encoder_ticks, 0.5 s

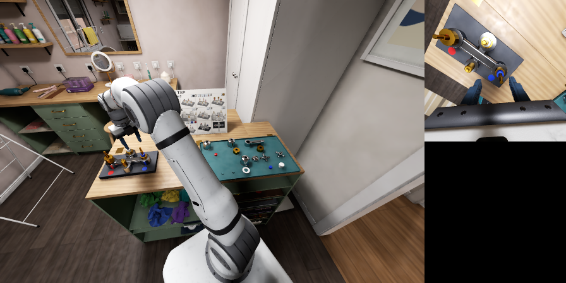R joints -17 34 79 0 68 -3, 641 176 168, -1 0 -100, 35 -94 0, 56. Torso joints 480. Base. Head -31 43. Camera -5 107 657, 63 -38 -68, -51 -86 0
1856,2433,2949,2047,2816,2011,56,480,0,0,2048,1697,2533

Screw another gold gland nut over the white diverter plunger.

1955,2348,3122,2043,2728,1666,53,480,0,0,2048,1698,2533
